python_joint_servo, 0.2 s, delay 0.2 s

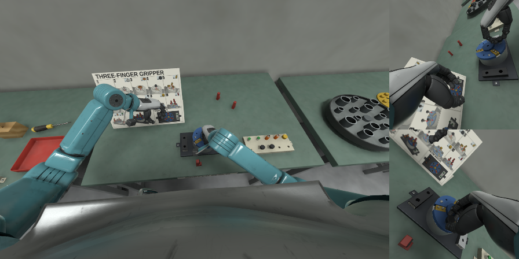R joints 12 19 -48 121 -6 -87 48, 362 -82 104, -1 1 -100, 100 5 -1, 13, tips 14 31 125, 24 60 125, 6 59 125. L joints 31 29 -31 104 49 -75 -12, 465 139 172, 0 0 -100, -64 76 0, 30, tips 15 -24 124, 24 -70 125, 6 -69 125. Torso joints 458. Base. Camera 95 -6 650, 53 -4 -85, -8 -100 0
right.servo_j([0.206, 0.340, -0.834, 2.105, -0.107, -1.521, 0.846])
right.gripper.move(0.013)
right.move_thumb(0.014, 0.031, 0.125)
right.move_index(0.024, 0.060, 0.125)
right.move_middle(0.006, 0.059, 0.125)
left.servo_j([0.540, 0.509, -0.547, 1.817, 0.863, -1.314, -0.214])
left.gripper.move(0.030)
left.move_thumb(0.015, -0.024, 0.124)
left.move_index(0.024, -0.070, 0.125)
left.move_middle(0.006, -0.069, 0.125)
torso.move(0.458)
base.move(0.000, 0.000, 0.000)

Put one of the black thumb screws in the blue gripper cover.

right.servo_j([0.224, 0.374, -0.846, 2.107, -0.053, -1.475, 0.790])
right.gripper.move(0.018)
right.move_thumb(0.014, 0.030, 0.125)
right.move_index(0.024, 0.064, 0.125)
right.move_middle(0.006, 0.063, 0.125)
left.move_middle(0.006, -0.070, 0.125)
